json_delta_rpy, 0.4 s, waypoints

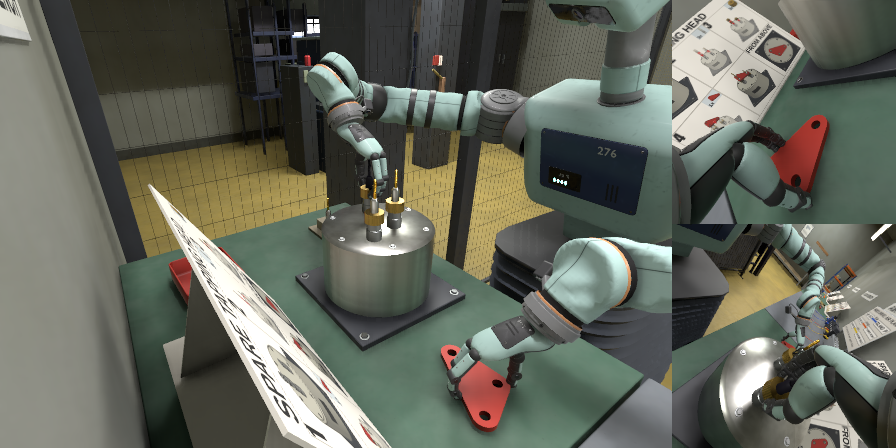R 519 -151 188, 0 -1 -100, -8 100 -1, 28, tips 14 20 104, 18 61 105, 3 60 106. L 527 160 16, -1 -3 -100, -94 34 0, 64, tips 11 -3 105, 18 -79 105, 4 -80 106. Base. Camera 848 387 429, -39 -81 -44, -89 45 -3

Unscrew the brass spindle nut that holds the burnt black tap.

{"right": {"position": {"x": -2.3, "y": -0.3, "z": 0.4}, "rotation": {"roll": 0.0, "pitch": 0.4, "yaw": -54.6}, "grip": 0.43, "thumb": {"thumb_x": -0.3, "thumb_y": -4.5, "thumb_z": 0.1}, "index": {"index_x": 0.0, "index_y": 1.7, "index_z": 0.0}, "middle": {"middle_x": 0.0, "middle_y": 3.9, "middle_z": 0.0}}, "left": {"position": {"x": -0.6, "y": -0.4, "z": 1.2}, "rotation": {"roll": -0.1, "pitch": -0.1, "yaw": 0.0}, "grip": 0.60, "thumb": {"thumb_x": 2.1, "thumb_y": -33.7, "thumb_z": -4.9}, "index": {"index_x": -0.4, "index_y": 22.3, "index_z": 0.0}, "middle": {"middle_x": 0.1, "middle_y": 11.6, "middle_z": -0.3}}, "base": {"forward": 0.0, "left": 0.1, "turn_left": 0.0}}
